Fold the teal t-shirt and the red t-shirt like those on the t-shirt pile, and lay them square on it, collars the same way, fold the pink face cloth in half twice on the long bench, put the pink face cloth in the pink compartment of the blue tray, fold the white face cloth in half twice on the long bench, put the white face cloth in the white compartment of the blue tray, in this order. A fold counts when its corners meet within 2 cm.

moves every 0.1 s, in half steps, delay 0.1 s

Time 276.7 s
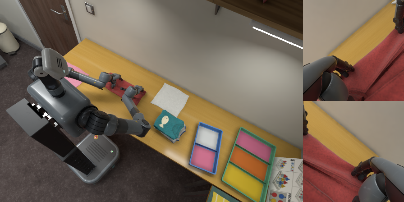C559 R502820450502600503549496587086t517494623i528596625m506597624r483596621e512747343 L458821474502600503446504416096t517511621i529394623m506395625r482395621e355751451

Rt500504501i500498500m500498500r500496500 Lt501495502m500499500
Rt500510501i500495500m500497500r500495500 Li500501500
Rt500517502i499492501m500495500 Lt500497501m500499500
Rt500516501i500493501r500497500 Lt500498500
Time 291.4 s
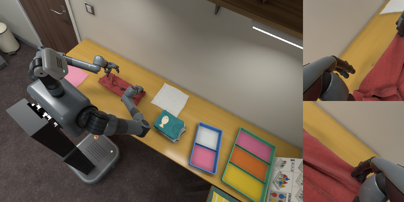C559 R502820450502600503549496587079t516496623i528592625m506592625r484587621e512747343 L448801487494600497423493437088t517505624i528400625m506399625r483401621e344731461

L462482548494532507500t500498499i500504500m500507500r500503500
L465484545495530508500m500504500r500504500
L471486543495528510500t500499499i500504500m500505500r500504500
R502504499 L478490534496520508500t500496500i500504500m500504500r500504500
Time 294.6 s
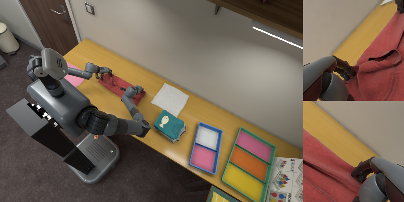C559 R502820450502600503549496587079t516496624i528592625m506592625r484587621e512747343 L433820490504600505424506435069t516495624i528409625m506408625r484411621e333739449

L488508496500484500500t501500500r500503500
L490508495500484500500t501503500
L492506495498488501500i500501500m500502500r500503500
L492508496498492501500
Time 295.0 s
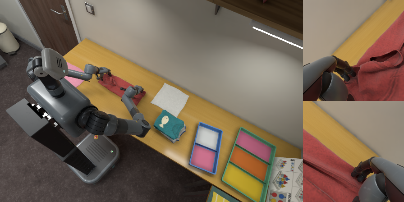C559 R502820450502600503549496587079t516496624i528592625m506592625r484587621e512747343 L432820489504600505432506427065t516492625i527410625m506410625r484413621e331742446

Lt500503499m500501500
Lt500503499
Li500500499
Li500501500m500501500r500501500
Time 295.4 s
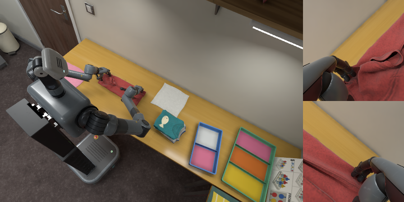C559 R502820450502600503549496587079t516496624i528592625m506592625r484587621e512747343 L431821489504600505434506425067t517494624i527410625m506411625r484415621e331743445

Lt500501500r500502500
Li500502500m500502500
R502502499 L497504499
R500494500 L497498499
R500484500 L498488501r500501500
R502472499e514484497 L498472501
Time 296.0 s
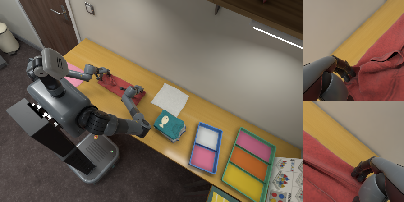C559 R502819450502600503549496587078t516498624i528592625m506592625r484587621e513747343 L431820489503600504434506425067t516495624i527411625m506412625r484417621e331743445

R501462497t500499500i500504500m500505500r499510500 L500458500
R499456498t500497500i501506500m500506500r499511500 L502454499t500502500i500498500m500497500r499492500
R499456498500498500500t500501500i500501500m500501500r500505500 L504456501501502502500t500503500i500497500m500496500r499491500
R502460493500490500500t501504500i500495500m500496500 L507458506499510503500t500503500
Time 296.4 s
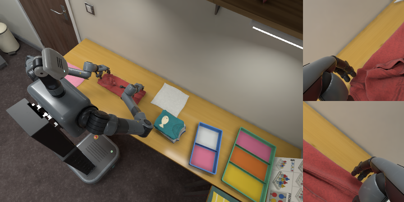C559 R502811449502600504549496587084t516496624i528597625m506597625r483596621e515743342 L431812489503600505434506425068t516496624i527411625m506411625r484413622e329738446

R504466488498480501500t501500500i500498500m500498500 L507460514495520504500t500501500i500501500m500500499r500500499
R504472482498472501500t500503500i500495500m500495500r500495500 L512464521492528507500t501494500i500505500m500503500
R506476476498468501500t500506500i499492500m500492500r501492500 L516468522493532509500t500499500i500503500m500502500r500501500
R507480474496466501500t500510500i499489500m500489500r501488500 L517470524493534509500t500496500i500504500m500504500r500504500
